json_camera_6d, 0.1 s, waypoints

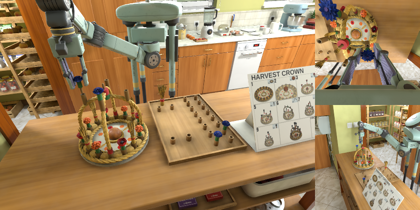R -273 -83 587, 4 84 54, -97 15 -17, 31. Base. Camera 522, -4 -84 -54
{"arm": {"position": [-0.273, -0.083, 0.587], "rotation": [0.229, 0.522, -0.822, -0.973, 0.153, -0.174], "gripper": 0.031}, "base": [0.000, 0.000, 0.000]}

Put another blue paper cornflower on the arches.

{"arm": {"position": [-0.273, -0.076, 0.590], "rotation": [0.228, 0.523, -0.821, -0.973, 0.153, -0.173], "gripper": 0.028}, "base": [0.000, 0.000, 0.000]}
